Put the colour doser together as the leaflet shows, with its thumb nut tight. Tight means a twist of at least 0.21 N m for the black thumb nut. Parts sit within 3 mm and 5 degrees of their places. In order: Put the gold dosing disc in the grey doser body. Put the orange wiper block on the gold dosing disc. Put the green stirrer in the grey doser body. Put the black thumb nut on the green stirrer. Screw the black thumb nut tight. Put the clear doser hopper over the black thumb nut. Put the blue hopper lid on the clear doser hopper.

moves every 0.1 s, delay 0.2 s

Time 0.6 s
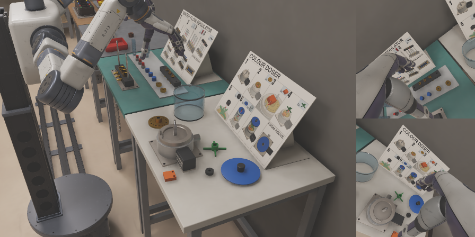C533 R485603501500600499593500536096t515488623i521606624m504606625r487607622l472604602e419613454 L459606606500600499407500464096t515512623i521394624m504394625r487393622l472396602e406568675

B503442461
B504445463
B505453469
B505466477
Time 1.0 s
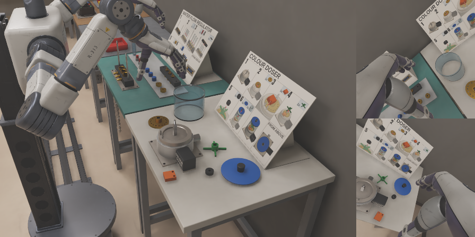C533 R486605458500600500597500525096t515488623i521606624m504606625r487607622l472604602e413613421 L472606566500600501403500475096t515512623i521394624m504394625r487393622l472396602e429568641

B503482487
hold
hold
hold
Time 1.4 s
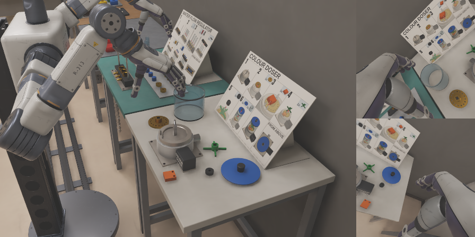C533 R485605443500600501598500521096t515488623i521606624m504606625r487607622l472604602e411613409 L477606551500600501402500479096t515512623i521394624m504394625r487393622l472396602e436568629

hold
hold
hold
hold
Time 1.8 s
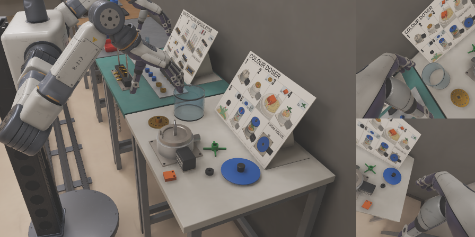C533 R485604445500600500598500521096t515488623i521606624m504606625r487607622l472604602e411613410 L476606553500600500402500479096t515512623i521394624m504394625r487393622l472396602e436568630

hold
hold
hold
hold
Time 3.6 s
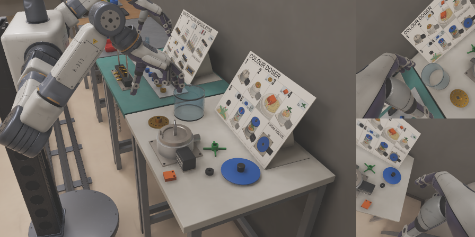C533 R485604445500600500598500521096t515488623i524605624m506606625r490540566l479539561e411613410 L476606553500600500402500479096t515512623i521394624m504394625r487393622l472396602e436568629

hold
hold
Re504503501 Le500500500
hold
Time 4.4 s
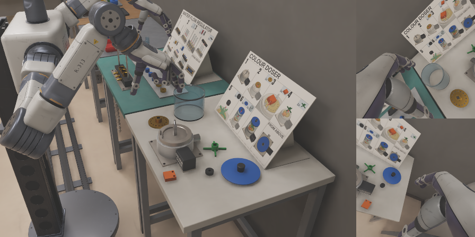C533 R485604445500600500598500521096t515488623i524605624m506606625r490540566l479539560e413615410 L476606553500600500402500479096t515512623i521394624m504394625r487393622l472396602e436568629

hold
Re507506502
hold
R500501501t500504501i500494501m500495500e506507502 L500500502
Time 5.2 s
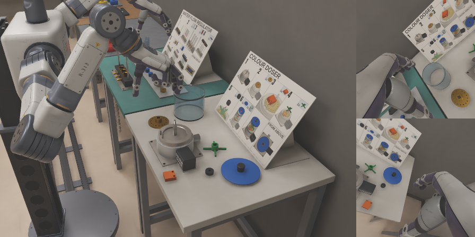C533 R485607447500600500598500521085t515496624i524594626m506598625r490540566l479539560e416619411 L476606556500600500403500478096t515512623i521394624m504394625r487393622l472396602e436568631

R496540543t500513500i500489500m500488500 L492500558500489500500e473501541
R496541543t500512500i500491500m500488500 L492500558500489500500e466496540
R496541543t500509500i500497500m500496500r500500499l500500499 L492500557500489500500e465499538
R496540542t500501500i500497500m500497500r500500499 L492500557501489501500
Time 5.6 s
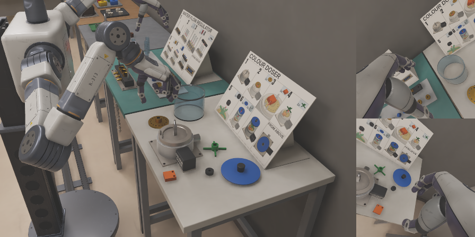C533 R484622463500600500598500521056t515511624i524580626m506583625r490540566l479539560e418628413 L473606577500600500407500464096t515512623i521394624m504394625r487393622l472396602e428569646

R497538541t500504499i500495499m500496499 L493500555501490501500
R498535540t501517497i499489498m500489498r500501498l500501498e504484499 L494500552500491500500
R497532537t500506500i500497500m500497500r500501500l501500500e509485501 L494500548500491500500
R497529533t500496501i500504501m500502501r500500501l500500501 L493500544501492500500
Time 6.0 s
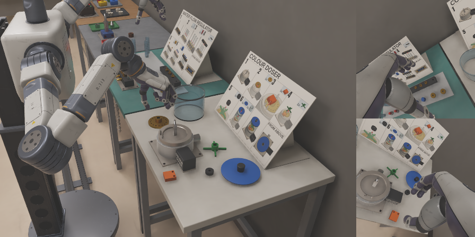C533 R483639481500600500598501521038t515521623i524573625m506575624r490540565l478539559e419627413 L470606602500600500413500450096t515512623i521394624m504394625r487393622l472396602e413573664

R497528532 L494500541501492500500
R498530537 L494500545500491500500
R497533543 L494500551500490501500e471513519
R496534549 L494500550500491500500e471512517
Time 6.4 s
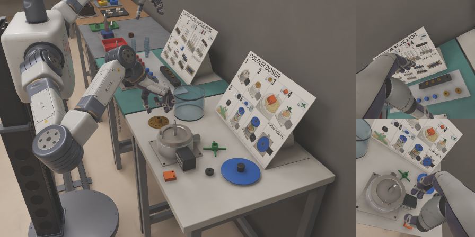C533 R482651495500600500598500521043t515518624i524576626m506576625r490540566l478539560e428635419 L468606620500600500420500440096t515512623i521394624m504394625r487393622l472396602e403578673

R495531551 L494500540501493500500
R495528552 L496500524501496500500
R496525552
R496518554 L501500501500499500500
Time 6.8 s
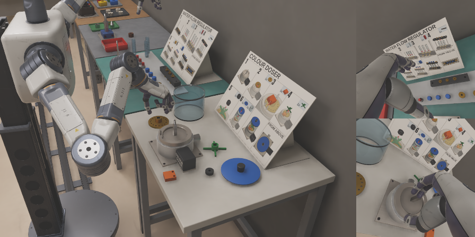C533 R480663513500600500598500521044t515517624i524577626m506576625r490540566l478539560e439649432 L466606636500600500426500433096t515512623i521394624m504394625r487393622l472396602e395582678

R495509558e533511557
R495507559e536494552
R496510556e529492547
R496520540e513502532
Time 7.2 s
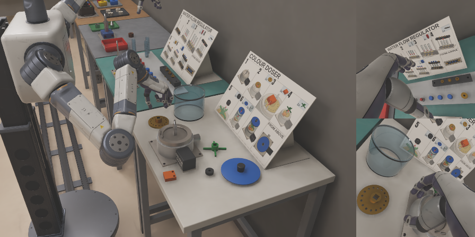C533 R479669535500600500598500521044t515517624i524577626m506576625r490540566l478539560e452660454 L466606637500600500427500432096t515512623i521394624m504394625r487393622l472396602e394583678

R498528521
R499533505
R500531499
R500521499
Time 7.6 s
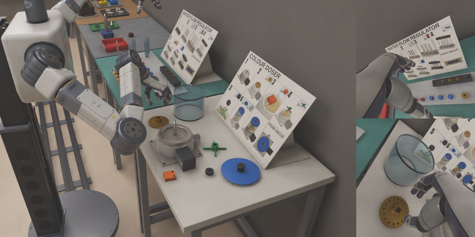C533 R478679549500600499598500521044t515517624i524577626m506576625r490540566l478539560e458661466 L466606637500600500427500432096t515512623i521394624m504394625r487393622l472396602e394583678

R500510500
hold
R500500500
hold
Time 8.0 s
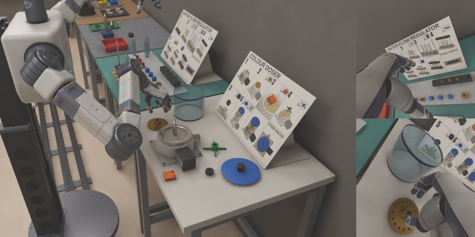C533 R478685549500600500598500521044t515517624i524577626m506576625r490540566l478539560e456663465 L466606637500600500427500432096t515512623i521394624m504394625r487393622l472396602e394583678

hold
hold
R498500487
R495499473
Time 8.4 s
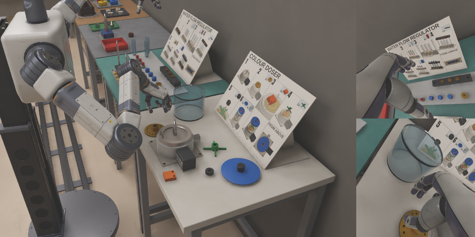C533 R478685549500600500598500521044t515517624i524577626m506576625r490540566l478539560e455663465 L466606637500600500427500432096t515512623i521394624m504394625r487393622l472396602e394583678

R494499467
R494500470
R497500482
hold
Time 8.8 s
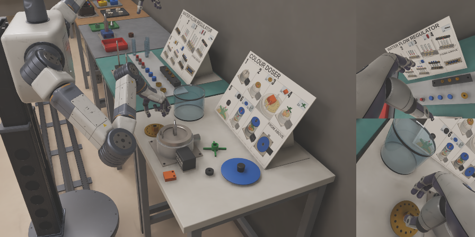C533 R476684538500600500598500521044t515517624i524577626m506576625r490540566l478539560e451661453 L466606636500600500427500432096t515512623i521394624m504394625r487393622l472396602e394583678

hold
hold
hold
R499500495
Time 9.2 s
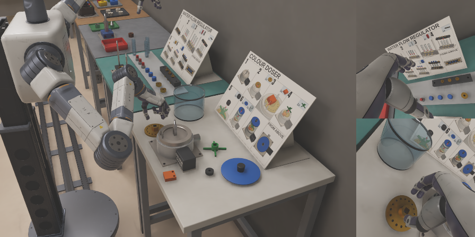C533 R476684537500600500598500521044t515517624i524577626m506576625r490540566l478539560e450660451 L466606637500600500427500432096t515512623i521394624m504394625r487393622l472396602e394583678

R499500492
R499501494e498495492
hold
R500500500
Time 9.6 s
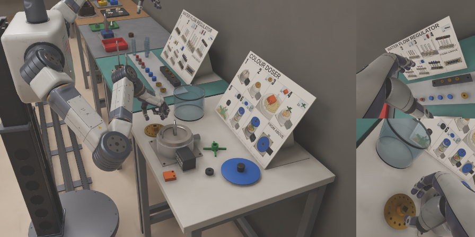C533 R475685534500600500598500521044t515517624i524577626m506576625r490540566l478539560e449659449 L466606637500600500427500432096t515512623i521394624m504394625r487393622l472396602e394583678

hold
hold
R500508500t500506500i500494500m500495500
R499517500
R499521499i500494500m500495500
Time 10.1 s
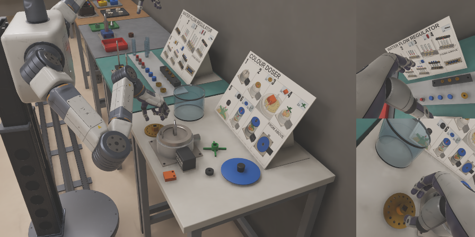C533 R475685534500600500598500521042t515518624i524575626m506575625r490540566l478539560e449659448 L466606637500600500427500432096t515512623i521394624m504394625r487393622l472396602e394583678

R500520500t500504500i500494500m500495500
R500517500t500504500i500494500m500495500
R500514500t500504500i500494500m500495500
R500509500t500504500i500494500m500495500
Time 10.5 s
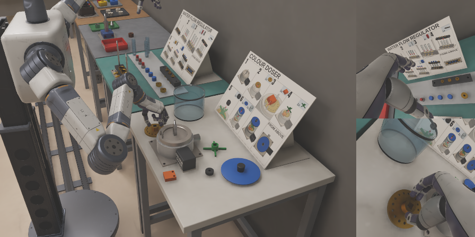C533 R475693534500600500598500521029t515524624i524568626m506569625r490540566l478539560e446661447 L466606637500600500427500432096t515512623i521394624m504394625r487393622l472396602e394583678

Rt499504500i500493500m500495500
Rt499500500i500499500m500495500
R500501499t500505499i499496499m500498499
Rt501514496i498492497m500495497r500500498l501500498
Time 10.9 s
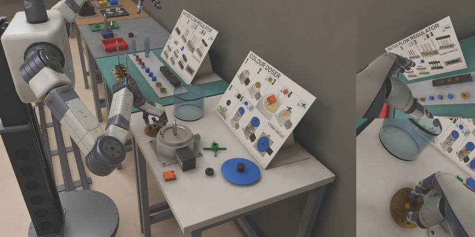C533 R475696535500600500598500521023t515526625i524563626m506564626r490540566l478539560e445662447 L466606637500600500427500432096t515512623i521394624m504394625r487393622l472396602e394583678

Rt502522493i498488496m500492496r500500497
Rt502522493i498487496m500491496l501501497
R500494500500502500500r500500497
R500482500500505500500r500500497l501500497
R501467500500511500500r500500497l500500498
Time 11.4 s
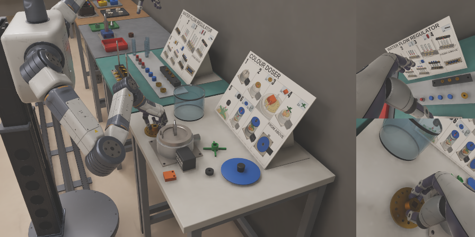C533 R475695534500600500598500520020t515528624i524563626m506563625r490540563l479540557e445662447 L466606637500600500427500432096t515512623i521394624m504394625r487393622l472396602e394583678

R501456500500518500500r500500497l500500498e523497528
R502455499500522500500r500501497l500500498e531484528
R502461499500520500500e542454518
R503469497499517500500r500501498l500501498e544431508
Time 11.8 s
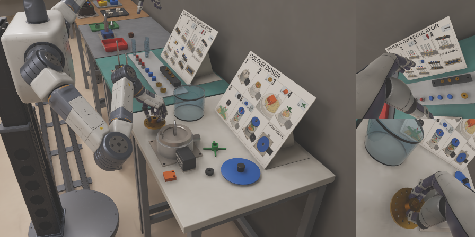C533 R475681534500600501600500499020t515528624i524562626m506563625r490540559l479540554e452660455 L466606637500600500427500432096t515512623i521394624m504394625r487393622l472396602e394583678

R504472495499516500500e538424504
R507467490499519500500e529420504
R510461486500524500500i498488495r499501499l500501499e520416503
R516461479500527500500e509425497
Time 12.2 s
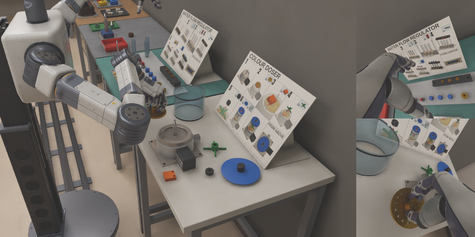C533 R477669532500600500597500475020t515528624i524562626m506563625r490541557l478541552e467632457 L466606637500600500427500432096t515512623i521394624m504394625r487393622l472396602e394583678

R521466473500528501500e498440490
R524478466500528501500i498488496r500501499e491455484
R527489463500528500500e489465484
R528497461499528500500e488469484
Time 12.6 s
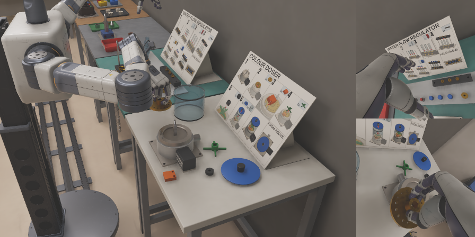C533 R484657522500600500581500441020t515528624i524562625m506563625r490542556l478542551e468608454 L466606637500600500427500432096t515512623i521394624m504394625r487393622l472396602e394583678

R527501462500527500500e488471488
R522506470500522500500e491478492
R514511481500514500500e496487498
R506510492499507500500e500494502
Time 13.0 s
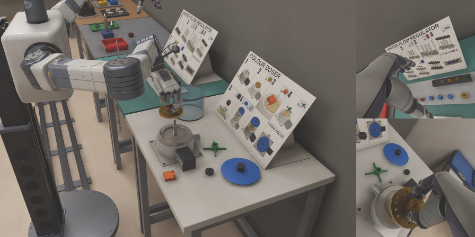C533 R495658507500600500554501416020t515528624i525562626m506564625r490543556l478542551e463597449 L466606637500600500427500432096t515512623i521394624m504394625r487393622l472396602e394583678

Re501497503
hold
R499498500
hold
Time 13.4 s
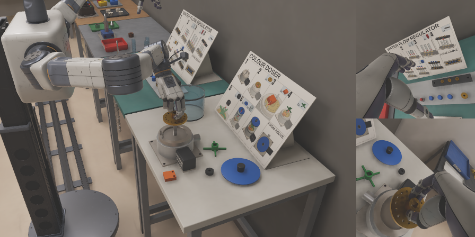C533 R496661505500600500549500413020t515528624i525562626m506564625r490543556l478542551e463595449 L466606637500600500427500432096t515512623i521394624m504394625r487393622l472396602e394583678

R500501500t504521493
R500507500500502501500e501495504
R499513500500503501500e502493507
R499514501
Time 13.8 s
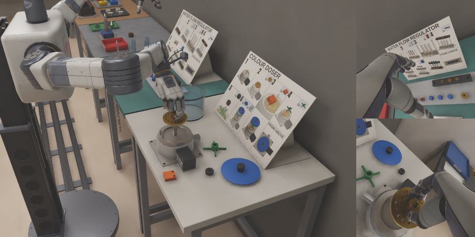C533 R496661505499600500549500413020t516528624i525562626m506563625r490543556l478542551e463595449 L466606637500600500427500432096t515512623i521394624m504394625r487393622l472396602e394583678

R499513501 L499500500
R500511500
R500510499
R500509500
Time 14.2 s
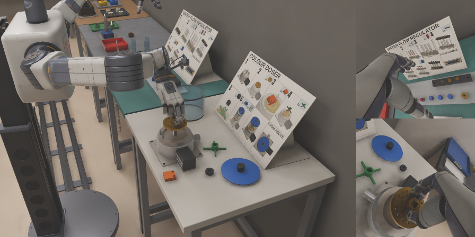C533 R496667505499600500547500412020t517528624i525563626m506563625r490543556l478542551e464595451 L466606637500600500427500432096t515512623i521394624m504394625r487393622l472396602e394583678

R500509500
R500509500500499500500
R500510500
R500511500
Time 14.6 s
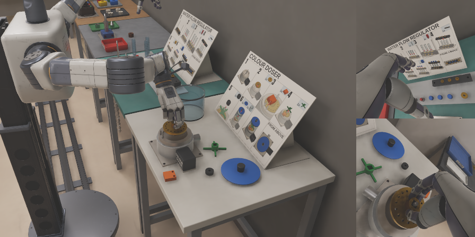C533 R496672504499600500547500412020t517528624i525563626m506563625r490543556l478542551e465598452 L466606637500600500427500432096t515512623i521394624m504394625r487393622l472396602e394583678

R500512500
R500513500
R500511500500499500500e502503504
R500506500
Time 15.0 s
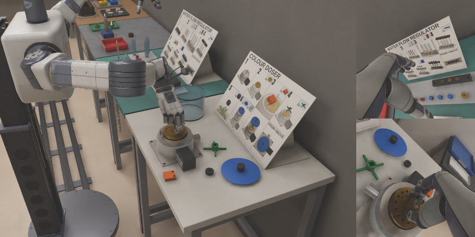C533 R496677504499600500547500412020t516528624i525563626m506563625r490543556l478542551e466600452 L466606637500600500427500432096t515512623i521394624m504394625r487393622l472396602e394583678

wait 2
Rt501521494i497487496
R500501500t501518494i498489496m499492497
Rt500508498i499495499m500497499
R500500500t500499500i500501500m500501500
